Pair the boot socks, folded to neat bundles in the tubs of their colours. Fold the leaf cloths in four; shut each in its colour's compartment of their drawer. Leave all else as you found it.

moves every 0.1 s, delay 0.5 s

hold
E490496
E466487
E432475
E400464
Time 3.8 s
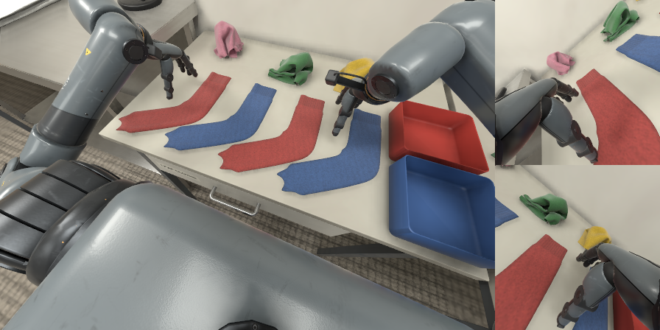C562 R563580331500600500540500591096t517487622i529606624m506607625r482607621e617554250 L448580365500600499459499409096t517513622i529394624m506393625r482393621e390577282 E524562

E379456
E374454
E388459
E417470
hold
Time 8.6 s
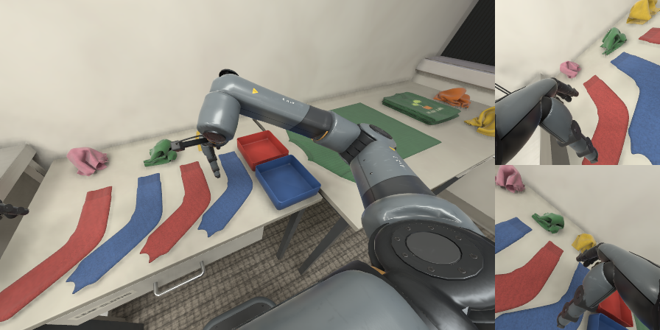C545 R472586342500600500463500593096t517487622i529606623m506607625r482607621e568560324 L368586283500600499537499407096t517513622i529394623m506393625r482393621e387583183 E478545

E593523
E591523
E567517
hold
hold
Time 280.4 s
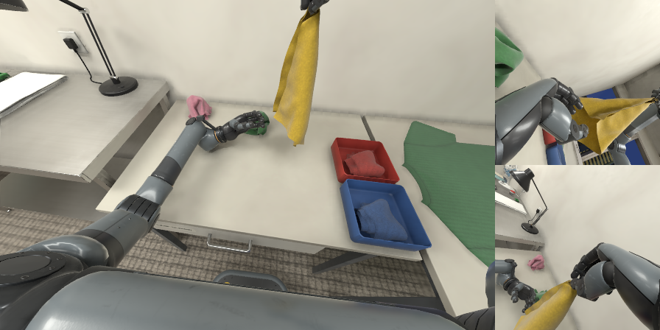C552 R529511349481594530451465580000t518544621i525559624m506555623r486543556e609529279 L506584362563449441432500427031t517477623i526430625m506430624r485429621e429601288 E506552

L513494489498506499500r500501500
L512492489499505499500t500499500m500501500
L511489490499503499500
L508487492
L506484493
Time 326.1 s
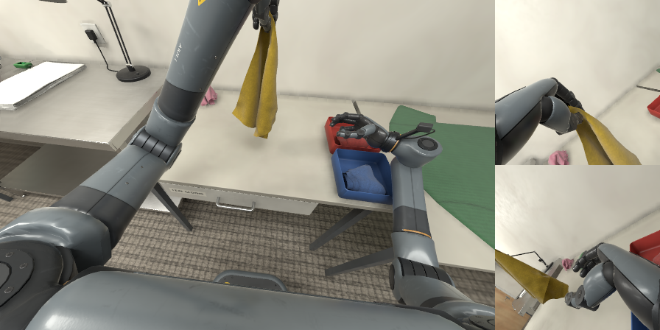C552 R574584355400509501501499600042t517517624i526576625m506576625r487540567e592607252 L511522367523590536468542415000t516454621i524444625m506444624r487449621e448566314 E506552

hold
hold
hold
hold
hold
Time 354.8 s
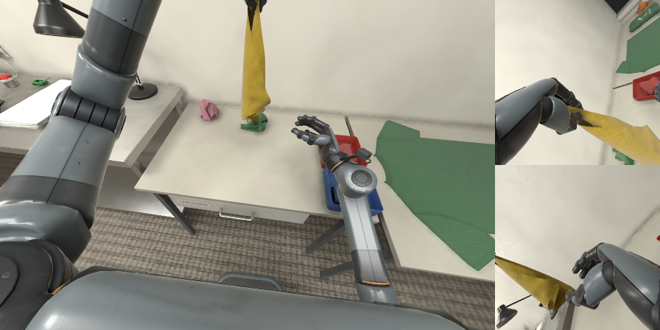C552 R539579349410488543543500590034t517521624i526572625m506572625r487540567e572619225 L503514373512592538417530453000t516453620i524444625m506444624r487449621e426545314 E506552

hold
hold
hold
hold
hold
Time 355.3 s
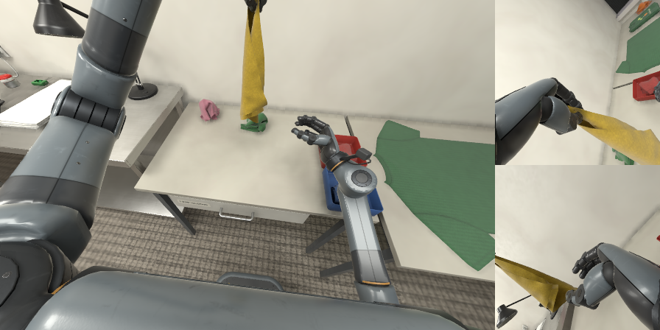C552 R539579349410488543543500590034t517521624i526572625m506572625r487540567e572619225 L503514373512592538417530453000t516453620i524444625m506444624r487449621e426545314 E506552

hold
hold
hold
hold
hold
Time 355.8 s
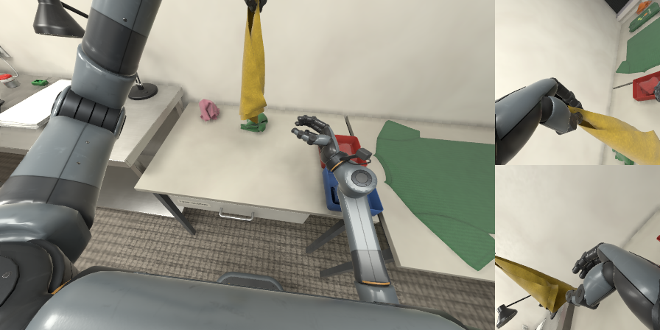C552 R539579349410488543543500590034t517521624i526572625m506572625r487540567e572619225 L503514373512592538417530453000t516453620i524444625m506444624r487449621e426545314 E506552

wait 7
R500498500500500501500
R499496500500500504500
R499492500499499509500e500500501
R499489500497497514500e502500502
R499486500496496518500e501500503
R500483500495495522500e499500504
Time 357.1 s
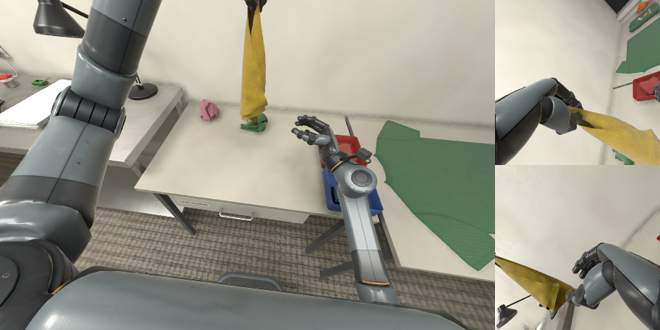C552 R539579349410488543543500590034t517521624i526572625m506572625r487540567e572619225 L503514373512592538417530453000t516453620i524444625m506444624r487449621e426545314 E506552

R501481501494494527500e499500505
R502481502492492531500e499500506
R503481504490491535500e499500506
R504482505488489539500e499500507
R506485507486487542500e499501508
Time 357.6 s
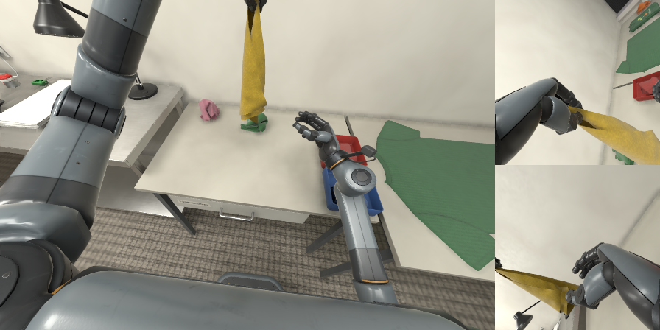C552 R539574349413472540539511592034t517521624i526572625m506572625r487540567e572619226 L503514373512592538417530453000t516453620i524444625m506444624r487449621e426545314 E506552

R506489510484485545500e499500508
R505494513482483547500e499500509
R503501516479481550500e499500509
R499509518476479552500e499500509
R493516520474477553500e499499509
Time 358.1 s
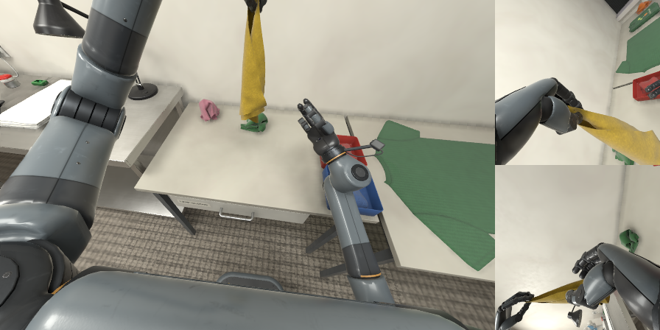C552 R541563351437431536507541591034t517521624i526572625m506572625r487540567e572619229 L503514373512592538417530453000t516453620i524444625m506444624r487449621e426545314 E506552

R486522521471475555500
R479528520469474556500
R472533518466474555500
R467534515464474553500
R465535511463475552500
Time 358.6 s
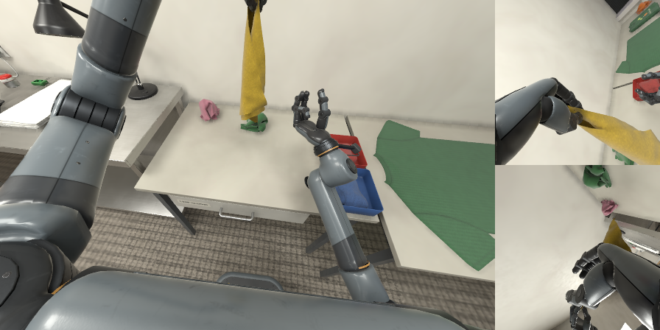C552 R545561359496417555437544563034t517521624i526572625m506572625r487540567e571618234 L503514373512592538417530453000t516453620i524444625m506444624r487449621e426545314 E506552

R466533508462477549500
R472529505462479544500
R480524503463481540500e517492515
R490518502465485537500e517491514
R497511500466487533500e520489513
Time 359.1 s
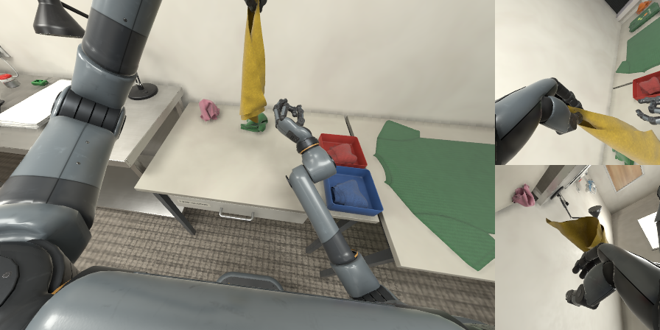C552 R534578371519478596404475514034t517521624i526572625m506572625r487540567e571618240 L503514373512592538417530453000t516453620i524444625m506444624r487449621e426545314 E506552

R505507500468489531500e522488511
R509502499471490529500e522488509
R512500498472491528500
R511497495474492527500
R512493494475493527500
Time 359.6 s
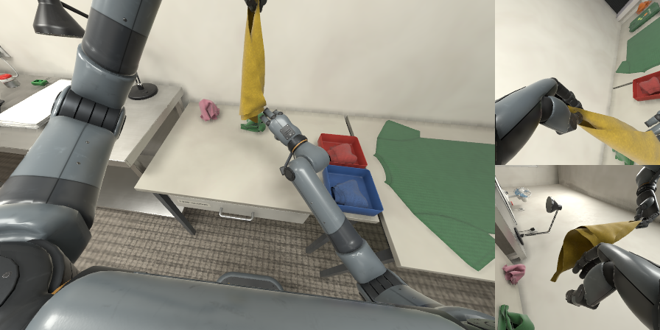C552 R519595373474543586445420524034t517521624i526572625m506572625r487540567e578614247 L503514373512592538417530453000t516453620i524444625m506444624r487449621e426545314 E506552

R512490493477493527500e516490501
R511489493478493526500e517489500
R511489492479493525500e514491499
R510488491480493524500e511493497
R509489490482493523500e509495496
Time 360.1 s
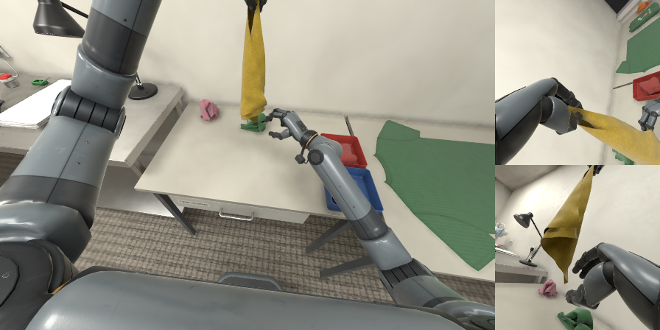C552 R522597371432555549483423562034t517521624i526572625m506572625r487540567e589608252 L503514373512592538417530453000t516453620i524444625m506444624r487449621e426545314 E506552

R509491490483494522500e507497495
R508495490484494521500e505499493
R507498490486495520500e503501492
R506500490487496519500e501503490
R506502489488496517500e499504490
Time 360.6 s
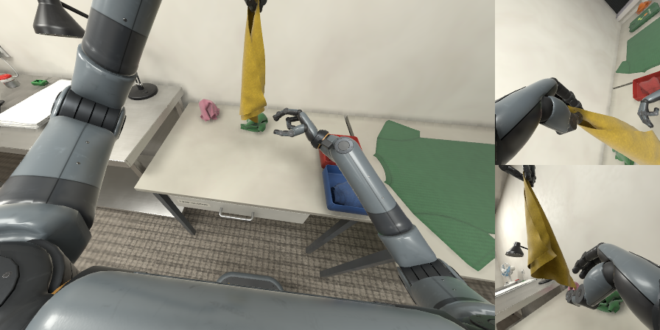C552 R527590366406529520504452588034t517521624i526572625m506572625r487540567e596603251 L503514373512592538417530453000t516453620i524444625m506444624r487449621e426545314 E506552

R505503490490496515500e498504490
R504505491492497513500e497504491
R504504493493498511500e497504492
R503504495495498509500e498503494
R502502496496499506500e499502496
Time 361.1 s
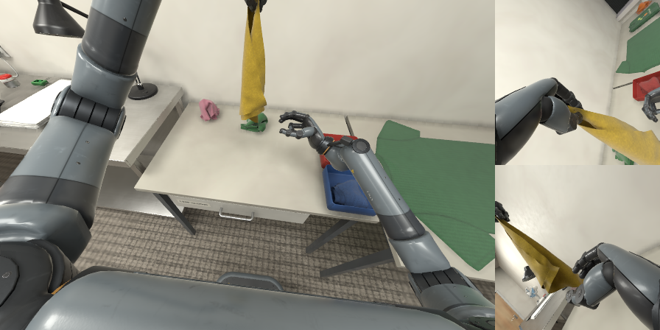C552 R531587360400494507508481598034t517521624i526572625m506572625r487540567e599603247 L503514373512592538417530453000t516453620i524444625m506444624r487449621e426545314 E506552

R502501498498499503500e499502497 L500500500
R501500499
R500500500500500501500
hold
hold
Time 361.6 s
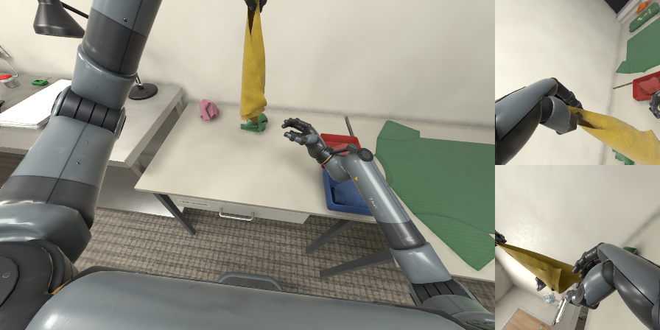C552 R533588356404472505505498600034t517521624i526572625m506572625r487540567e598605242 L503514373512592538417530453000t516453620i524444625m506444624r487449621e426545314 E506552

L500501500499503500500
L499502499498507500500
L498503500498510500500
L498503500498512499500
L499504500497513499500
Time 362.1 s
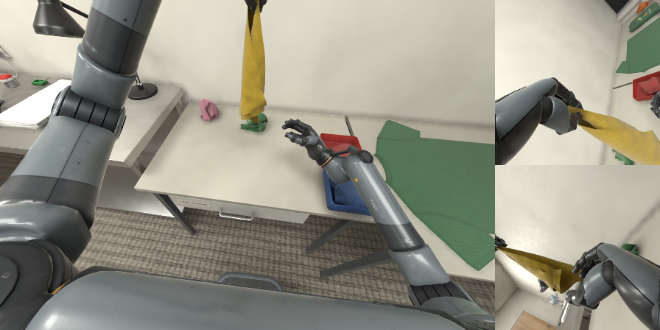C552 R534588355405469505505500600034t517521624i526572625m506572625r487540567e597606242 L503514373512592538417530453000t516453620i524444625m506444624r487449621e426545314 E506552

L499504500497513499500
L499504500498513499500
L498504499497513499500
L498505499497514500500
L498504500497514500500
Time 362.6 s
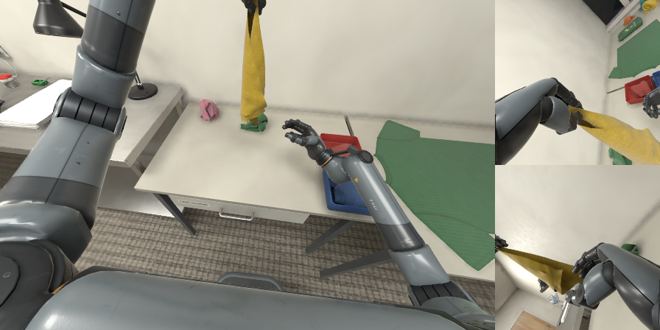C552 R534588355405469505505500600034t517521624i526572625m506572625r487540567e597606242 L502515373517593534411529464000t516453620i524444625m506444624r487449621e426546314 E506552

L499504500497513500500
L499504500498513499500
L499504500498513499500
L499504500497513500500
L499504500497513500500
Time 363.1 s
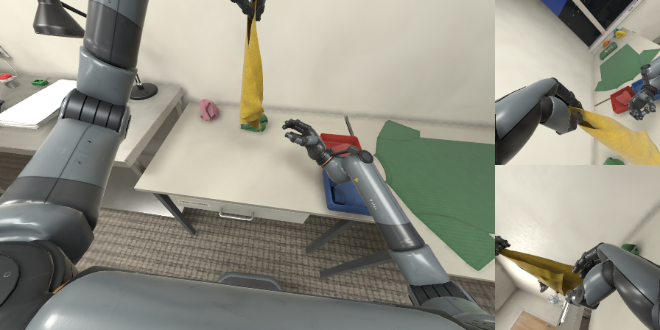C552 R534588355405469505505500600034t517521624i526572625m506572625r487540567e597606242 L502518372525594524405529486000t516453620i524444625m506444624r487449621e428546315 E506552

L500504499497513499500
L500504499497513500500
L499504500498514500500
L499504500498514500500
L499504501497513500500
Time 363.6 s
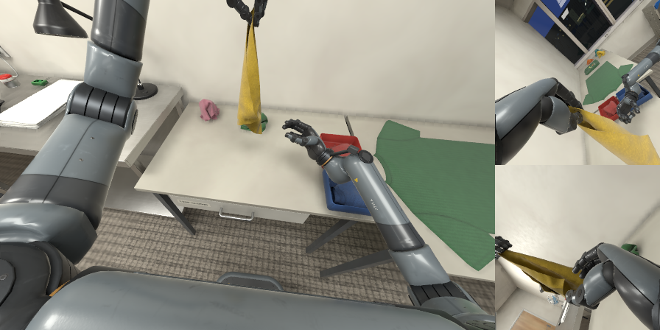C552 R534588355405469505505500600034t517521624i526572625m506572625r487540567e597606242 L502521372530594512405530508000t516453620i524444625m506444624r487449621e433544316 E506552

L499503500497511500500
L499503500498510500500
L500502500499508500500
L500502500499506500500
hold
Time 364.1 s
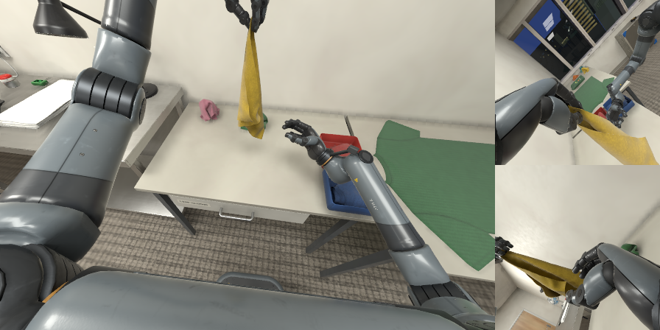C552 R534588355405469505505500600034t517521624i526572625m506572625r487540567e597606242 L501523371533594500410531530000t516453620i524444625m506444624r487449621e439538317 E506552

hold
hold
hold
hold
hold
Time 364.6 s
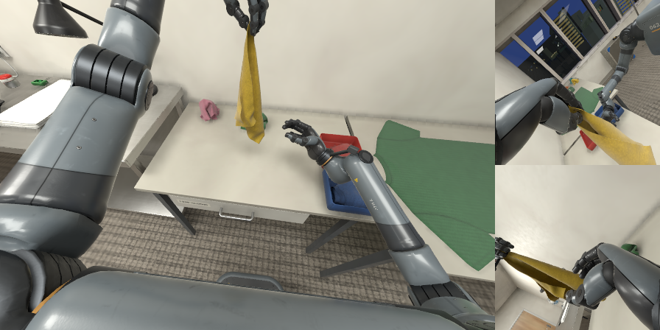C552 R534588355405469505505500600034t517521624i526572625m506572625r487540567e597606242 L501524371532594490417533544000t516453620i524444625m506444624r487449621e446530316 E506552

hold
hold
hold
hold
hold
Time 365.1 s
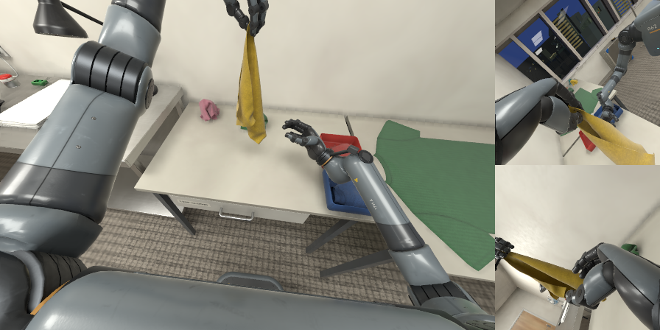C552 R534588355405469505505500600034t517521624i526572625m506572625r487540567e597606242 L501525371532594490417533545000t516453620i524444625m506444624r487449621e447530316 E506552

hold
hold
hold
hold
hold
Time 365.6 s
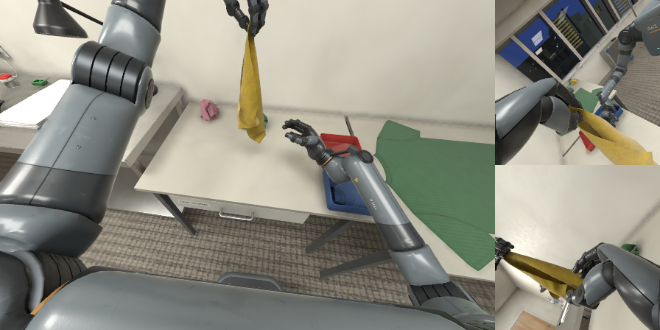C552 R534588355405469505505500600034t517521624i526572625m506572625r487540567e597606242 L501525371532594490417533545000t516453620i524444625m506444624r487449621e447530316 E506552

hold
hold
hold
hold
hold
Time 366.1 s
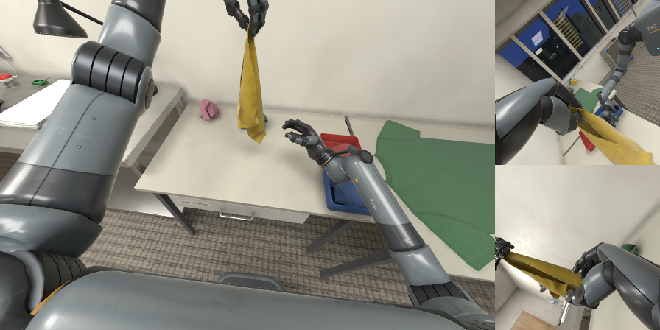C552 R534588355405469505505500600034t517521624i526572625m506572625r487540567e597606242 L501525371532594490417533545000t516453620i524444625m506444624r487449621e446530316 E506552

hold
hold
hold
hold
hold
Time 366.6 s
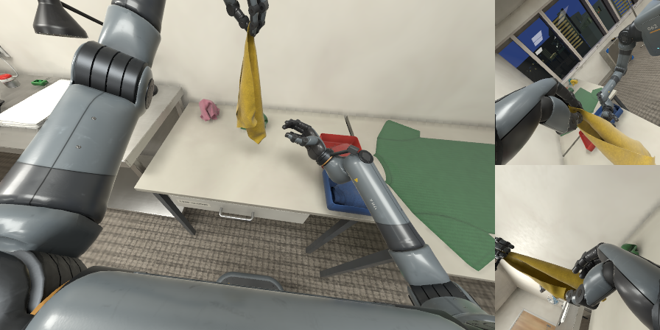C552 R534588355405469505505500600034t517521624i526572625m506572625r487540567e597606242 L501525371532594490417533545000t516453620i524444625m506444624r487449621e446530316 E506552

hold
hold
hold
hold
hold
